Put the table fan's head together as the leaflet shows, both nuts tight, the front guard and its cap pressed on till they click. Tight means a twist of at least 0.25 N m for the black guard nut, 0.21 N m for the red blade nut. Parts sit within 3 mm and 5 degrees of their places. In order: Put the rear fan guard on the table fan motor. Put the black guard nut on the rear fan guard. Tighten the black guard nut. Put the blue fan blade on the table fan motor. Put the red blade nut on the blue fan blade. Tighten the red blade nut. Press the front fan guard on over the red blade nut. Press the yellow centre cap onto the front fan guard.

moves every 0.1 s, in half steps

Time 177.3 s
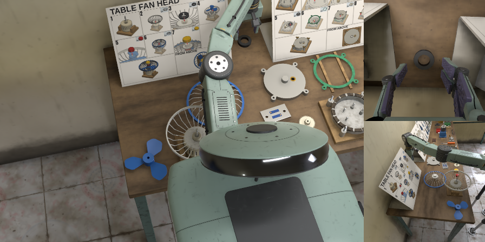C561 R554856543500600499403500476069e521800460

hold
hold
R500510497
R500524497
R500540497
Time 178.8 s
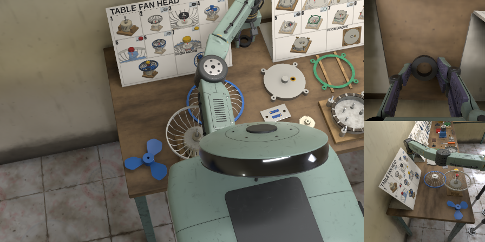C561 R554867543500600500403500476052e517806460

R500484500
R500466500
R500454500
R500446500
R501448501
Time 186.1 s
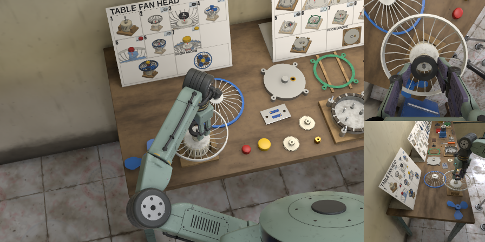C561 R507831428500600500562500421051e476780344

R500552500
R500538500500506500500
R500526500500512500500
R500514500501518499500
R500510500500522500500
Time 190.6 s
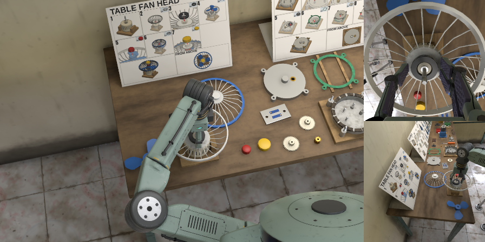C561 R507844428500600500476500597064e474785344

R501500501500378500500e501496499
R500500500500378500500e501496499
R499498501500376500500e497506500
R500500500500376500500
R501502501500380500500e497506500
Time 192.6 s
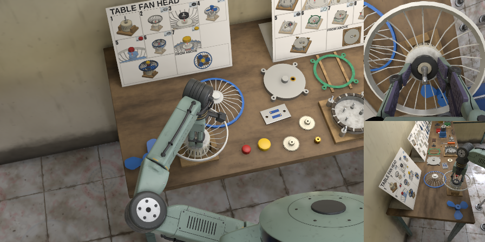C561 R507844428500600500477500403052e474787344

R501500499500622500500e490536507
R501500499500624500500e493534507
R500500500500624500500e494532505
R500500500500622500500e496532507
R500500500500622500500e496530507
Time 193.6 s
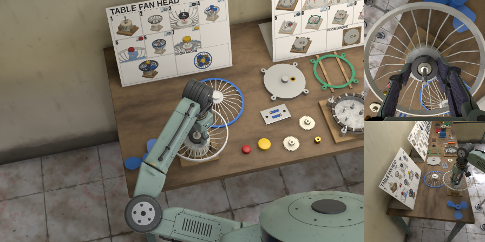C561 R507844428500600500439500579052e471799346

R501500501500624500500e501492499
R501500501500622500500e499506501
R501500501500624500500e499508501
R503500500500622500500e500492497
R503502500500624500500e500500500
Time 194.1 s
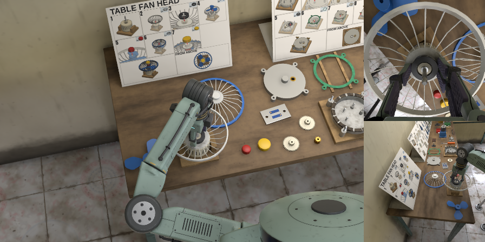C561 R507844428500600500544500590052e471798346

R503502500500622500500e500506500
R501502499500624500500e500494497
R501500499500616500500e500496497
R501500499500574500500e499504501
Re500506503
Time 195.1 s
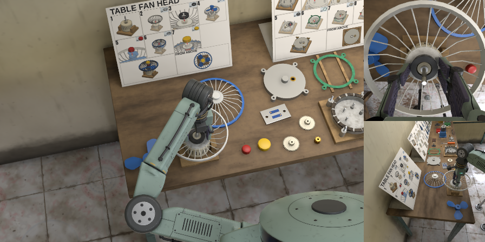C561 R507844428500600500595500530061e471799346

R500500500500404500500e503474494
R500500500500384500500e506470495
R500500500500378500500e506468495
R500500500500376500500e507468493
R500498500500380500500e507466493
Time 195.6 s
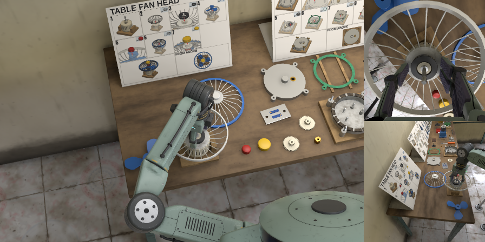C561 R507844428500600500532500595064e473791345

R500500500500376500500e509466495
R500500500500378500500e510464493
R500500500500378500500e506480495
R500500500501378499500e500496497
R500500500501380499500e503490497
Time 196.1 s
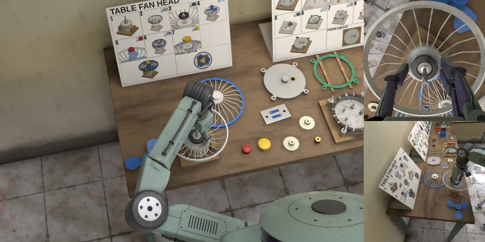C561 R507844428500600500421500562064e474785344

R500500500500378500500e500502500
R500500500500378500500e501500501
R500500500500376500500e499504501
R500500500500380500500e499502501
R500500500500376500500
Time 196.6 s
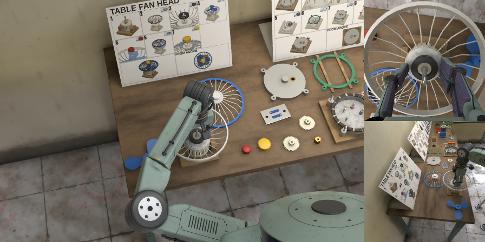C561 R507844428500600500410500457064e474784344

R500500500500378500500e500504500
R500500500500376500500
R500500500501380499500e497508500
R500498500500376500500e499498499
R500500500500378500500e497506500
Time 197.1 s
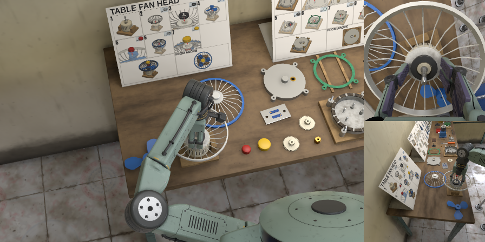C561 R507844428500600500500500400064e474784344

R500502500500386500480e499504501
R500502500500428500500
R500500500500478500500
R500500500500542500500
R501500499500594500500
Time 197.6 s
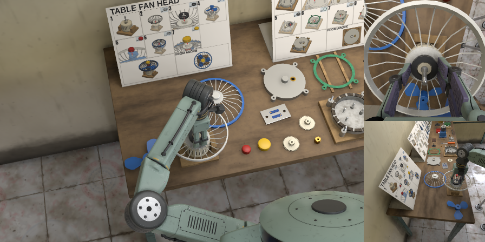C561 R507844428500600500521500402052e474786344

R501500499500618500500e491534505
R501500499500624500500e494530505
R501500499500624500500e494532505
R500500500500624500500e493532507
R500500500500624500500e494532508
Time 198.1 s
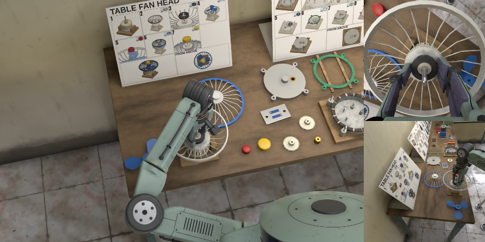C561 R507845428500600500428500430052e472795345

R500500500500622500500e496530507
R500500500500624500500e497528508
R500500500500626500500e500498500
R500500500500622500500e501490499
R500500500500624500500e500506503
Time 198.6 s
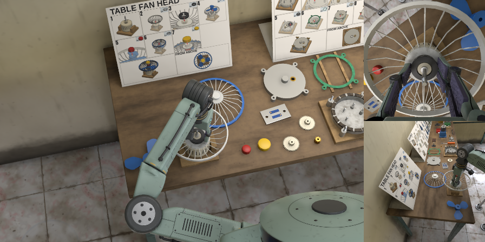C561 R507845428500600500410500545052e471798346

R500500500500624500500e500506503
R500500500500622500500e501490499
R501500499500622500500e501498501
R501500499500626500500e500506503
R501500499500626500500e501494499
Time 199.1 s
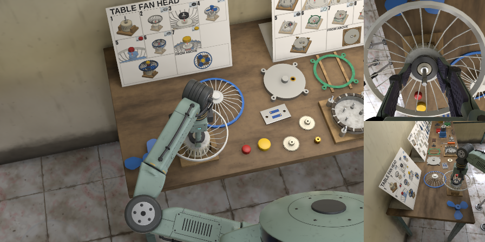C561 R507845428500600500501500600052e471799346

R503500500500626500500e500496500
R503500500500622500500e498514504
R501500499500622500500e500496500
R501500499500622500500e501492499
R501500499500614500500e500504503
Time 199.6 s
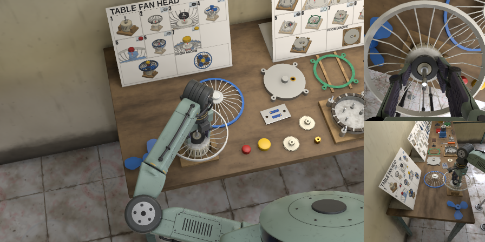C561 R507845428500600501590500543052e471798346

R501500499500574500500
R501500499500528500500
hold
hold
R503500500497498500514
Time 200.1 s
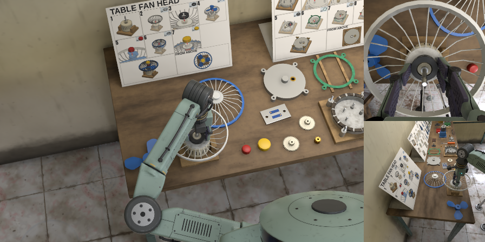C561 R507845428500600501598500522052e471800346

R503500500497488500512
R501500499500446500500e503486497
R499498499500404500500e503476492
R499498499500380500500e503472492
R500498500500378500500e504470493
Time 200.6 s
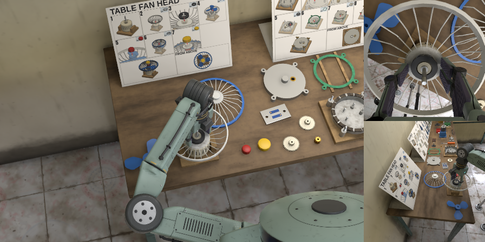C561 R507845428500600500561500579064e472796346

R500500500500378500500e506468492
R499500501500376500500e507468493
R499500501500378500500e507466493
R500500500500378500500e509466492
R500500500500380500500e510464493
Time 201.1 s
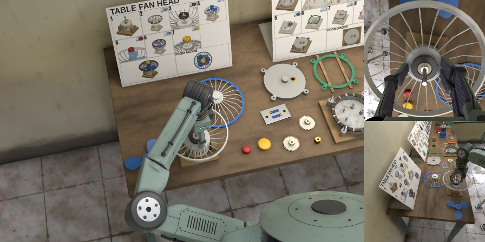C561 R507845428500600500456500590064e474787344

R500500500500380500500e504484496
R500498500500376500500e501496499
R500500500500378500500e500500497
R500500500500380500500e497504500
R500500500500380500500e501494499
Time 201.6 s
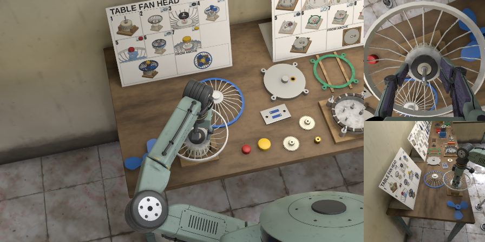C561 R507845428500600500400500500064e474785344

R500500500500378500500e500500500
R500500500500376500500
R500498500500378500500e500500500
R500500500500378500500e497506500
R501500501500376500500
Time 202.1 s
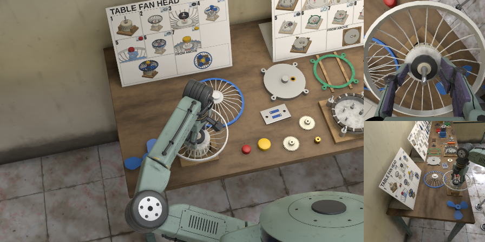C561 R507844428500600500455500410064e474784344

R500500500500378500500e499504501
R500498500500376500500
R500500500500386500479e503494497
R500500500500426500500e501496499
R500500500500476500500e497504500
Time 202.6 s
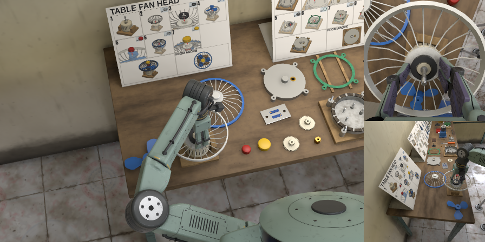C561 R507844428500600500542500409056e475783344

R500500500501542501500e494516503
R501500499500594500500e490532504
R500500500500618500500e491538505
R501500499500626500500e491536505
R501500499500626500500e491536508
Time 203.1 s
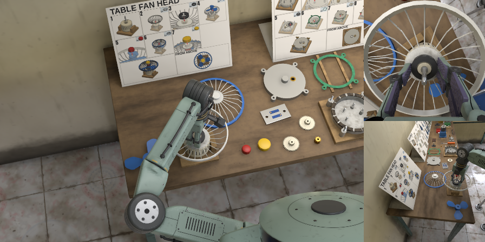C561 R507844428500600500456500410052e473790345

R501500499500622500500e493534507
R501500499500626500500e494532508
R500500500500622500500e496530507
R500500500500624500500e497528508
R500500500499624501500e500508506
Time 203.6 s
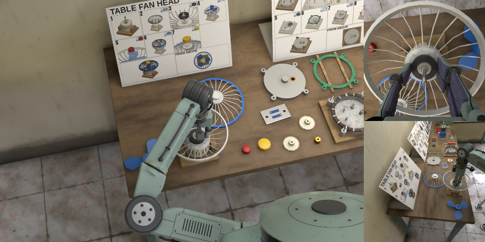C561 R507844428500600500400500500052e471799346

R500500500499626501500e501492501
R501500499500626500500e501500501
R501500499500622500500e500512503
R501500499500624500500e501494499
R501500499500624500500e500494500
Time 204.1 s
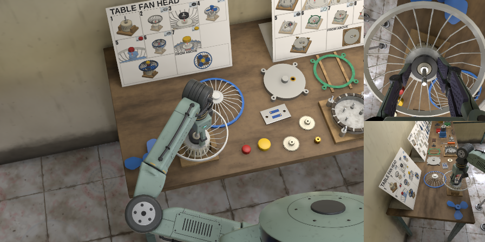C561 R507845428500600500457500590052e471799346

R501502499500622500500e498510504
R501502499500624500500e500500500
R501502499500622500500e500492497
R501502499500626500500e500506500
R501502499500626500500e499512501
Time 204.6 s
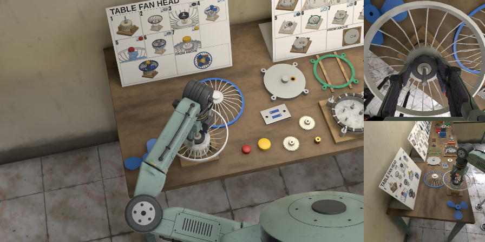C561 R507845428500600500563500578052e471799347

R501502499500622500500e500494497
R500500500500618500500e500494497
R500500500500580500500e500504500
hold
hold
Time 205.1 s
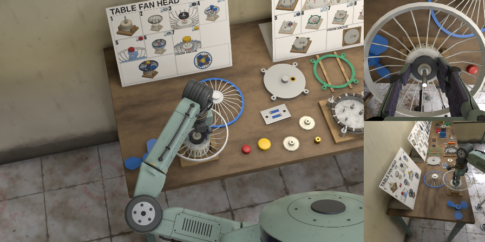C561 R507845428500600501597500524052e471799346

hold
R502500496499502499514
R502500496499500499512
hold
hold
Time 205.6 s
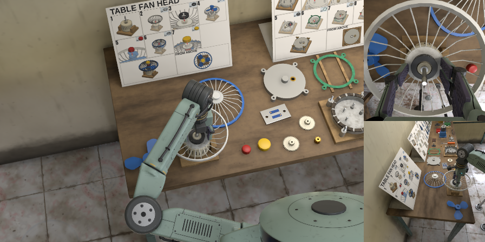C561 R507845428500600500597500524064e471799346

hold
R500498500
R500488500500502500500
R500476500
R500460500500502500500e506466500
R499446499499496501488e512436492
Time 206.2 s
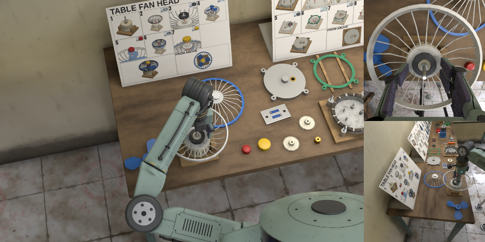C561 R507840428500600500597500522064e472796346

R483436494500470500500e515430481
R466436490500444500500e512442472
R441440484500426500500e510454464
R429454479500420500500e508464459
R417482476500418500500e506478453
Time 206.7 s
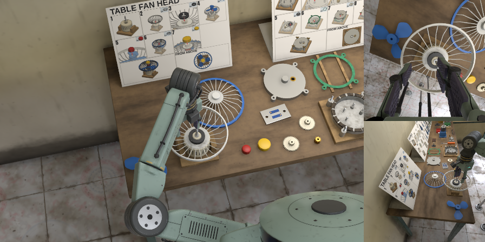C561 R498826425500600500580500560052e475782339

R413510475500416500500e501488455
R413536475500416500500e499500458
R420552476500418500500e496508463
R426566479500418500500e495514469
R434572482500418503500e495516474
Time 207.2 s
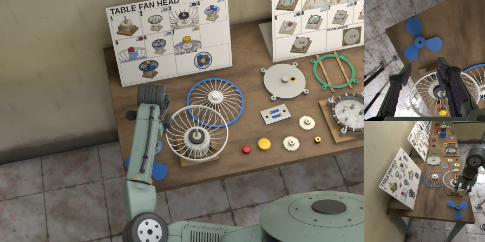C561 R474834418501600500508500600052e474782328

R451576486500418503500e495516483
R469572491500418500500e496514490
R485554495500418500500e499506496
R493536498501420501500e501498499
R499514501501452501500e503494500
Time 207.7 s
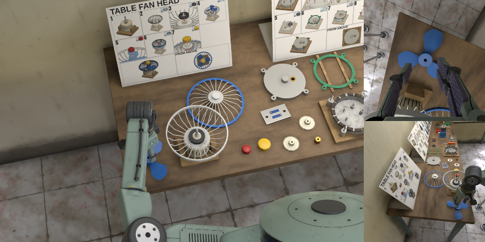C561 R467850416500600500439500579052e474785326

R500504500500480500500
hold
hold
R500506500
R500516500
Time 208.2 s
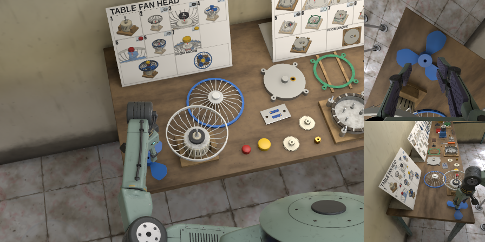C561 R467851416500600500432500573052e474784326

R500530503
R500540506
R500542503
R499536501e494512503
R499524501e499504501
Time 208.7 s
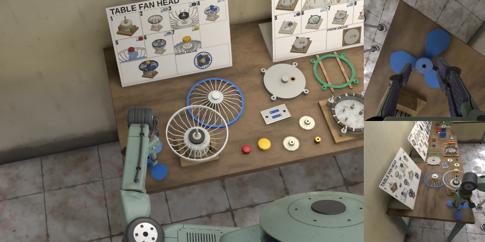C561 R466860417500600500432500573052e472789327

R500516500500500500475
R500510500
R500504500
hold
hold
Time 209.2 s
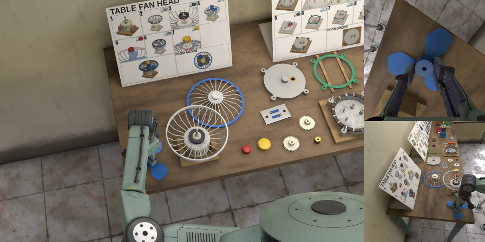C561 R466863417500600500432500573037e472790327

hold
hold
R500494500
R500484500
R500466500
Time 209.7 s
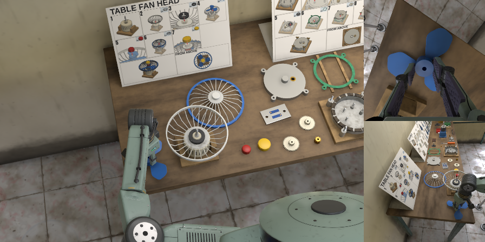C561 R466861417500600500432500573036e472789327

R500454500
R500446500e507472499
R500448500
R500462500
R500476500e499504499
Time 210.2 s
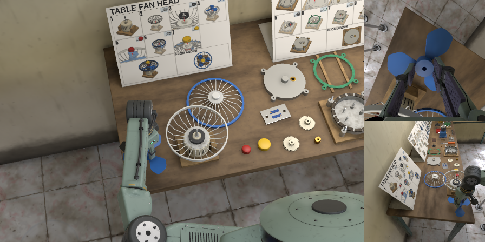C561 R466850417500600500432500573036e474784327

R500488500e499510499
hold
R500500500
hold
R501500499500498500500
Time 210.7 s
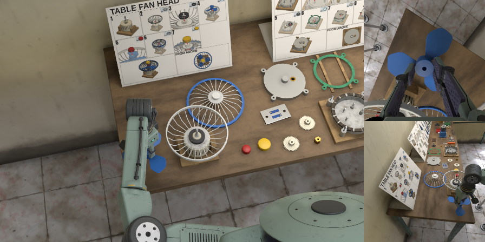C561 R466847417500600500432500573036e474785327

R502490496500488500500
R505476490500478500500
R509454480500472500500e503492480
R512434472500472500500e505490473
R519418468500472500500e514472474
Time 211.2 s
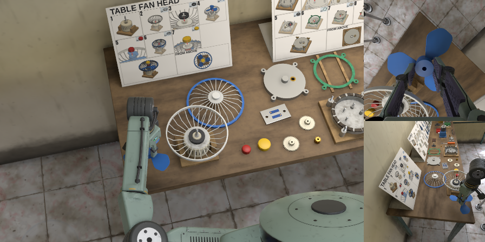C561 R468839413500600501419500559036e475783323

R529410473500472500500e519458479
R544408483499472499500e512472492
R557414496499472499500e501492513
R570434516499472499500e499496534
R581452537499472499500e497496555
